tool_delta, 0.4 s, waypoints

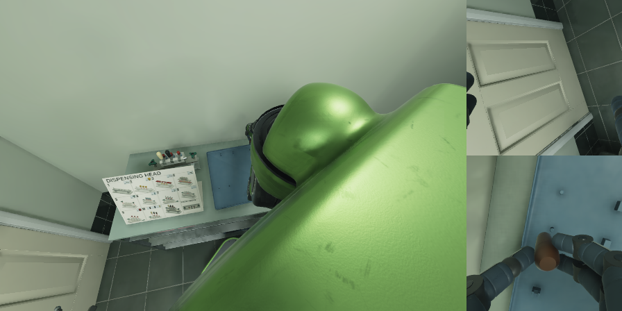R 120 810 690, 4 99 14, 51 10 -85, 15, tips 0 -16 145, 12 16 146, -12 16 147. L -571 809 -162, -65 71 28, 65 71 -27, 126, tips 0 75 145, 12 -74 147, -12 -74 147. Base. Head -52 55. Camera 919, 0 82 57, 100 0 0

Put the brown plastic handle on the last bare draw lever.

R378466408510500477485t500505498i500497499m500495498 L500500500500500500500 B500500500 E500500
